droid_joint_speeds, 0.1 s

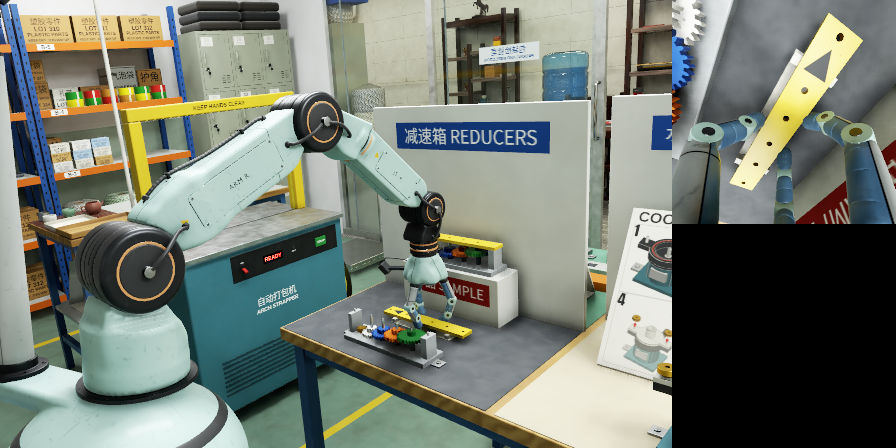R joints 21 52 74 4 47 -5, 556 -219 23, 0 0 -100, 95 -32 0, 46, tips 0 -32 147, 27 16 147, -26 16 147. Torso joints 280. Base. Camera -543 -629 553, 84 48 -25, 47 -88 -9

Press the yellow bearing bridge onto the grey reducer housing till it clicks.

[0.00, 0.00, 0.00, 0.00, 0.00, 0.00, 0.69, 0.000, 0.008, 0.010, 0.022, 0.015, 0.002, 0.014, -0.014, 0.003, 0.000, 0.000, 0.000, 0.00]
